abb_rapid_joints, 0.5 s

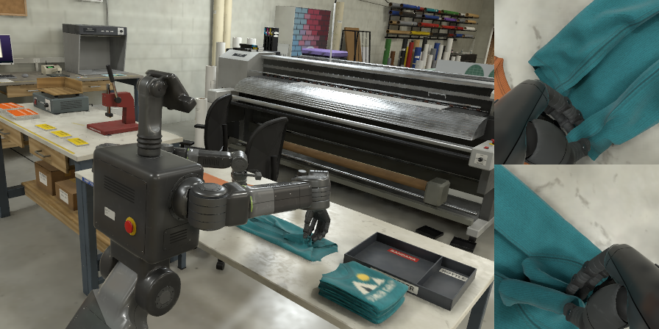R joints 91 20 -104 53 94 -72 33, 591 -157 42, -51 0 -86, 86 1 -51, 10, tips 15 35 124, 21 59 126, 4 62 125, -13 60 122, -29 63 110. L joints 79 28 -82 72 73 -83 45, 540 151 34, -51 0 -86, -86 -1 51, 9, tips 15 -35 124, 21 -59 126, 4 -61 126, -13 -61 123, -29 -63 110. Torso joints 283. Base. Camera -656 -939 778, 71 63 -31, 67 -74 6
T_ROB_R: MoveAbsJ [91.3,19.9,-104.4,53.5,94.2,-71.6,33.4], vmax, fine, tool0;
T_ROB_R: g_MoveTo 10.3;
T_ROB_R: Set_thumb [14.5,35.4,123.6];
T_ROB_R: Set_index [21.0,59.5,125.8];
T_ROB_R: Set_middle [3.9,61.8,125.2];
T_ROB_R: Set_ring [-12.9,59.5,122.2];
T_ROB_R: Set_little [-29.1,62.6,110.3];
T_ROB_L: MoveAbsJ [79.2,27.9,-82.5,72.2,73.4,-83.1,44.5], vmax, fine, tool0;
T_ROB_L: g_MoveTo 9.4;
T_ROB_L: Set_thumb [15.1,-35.4,123.9];
T_ROB_L: Set_index [21.1,-58.9,125.8];
T_ROB_L: Set_middle [3.7,-60.8,125.7];
T_ROB_L: Set_ring [-12.9,-61.0,122.5];
T_ROB_L: Set_little [-29.1,-63.1,110.0];
Set_torso [282.8];
Set_base [0.0,0.0,0.0];

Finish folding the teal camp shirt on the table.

T_ROB_R: MoveAbsJ [94.3,24.0,-108.4,63.9,87.9,-62.1,42.1], vmax, fine, tool0;
T_ROB_R: g_MoveTo 28.4;
T_ROB_R: Set_thumb [15.0,25.3,124.1];
T_ROB_R: Set_index [21.2,68.5,125.0];
T_ROB_R: Set_middle [3.9,68.8,125.2];
T_ROB_R: Set_ring [-12.9,68.5,121.2];
T_ROB_R: Set_little [-28.0,70.0,109.6];
T_ROB_L: MoveAbsJ [78.5,31.3,-83.1,80.1,65.5,-77.0,50.4], vmax, fine, tool0;
T_ROB_L: g_MoveTo 29.3;
T_ROB_L: Set_thumb [14.8,-25.0,124.1];
T_ROB_L: Set_index [21.2,-68.9,125.1];
T_ROB_L: Set_middle [3.7,-68.8,124.7];
T_ROB_L: Set_ring [-12.8,-69.3,122.2];
T_ROB_L: Set_little [-27.6,-71.1,108.7];
Set_torso [281.2];
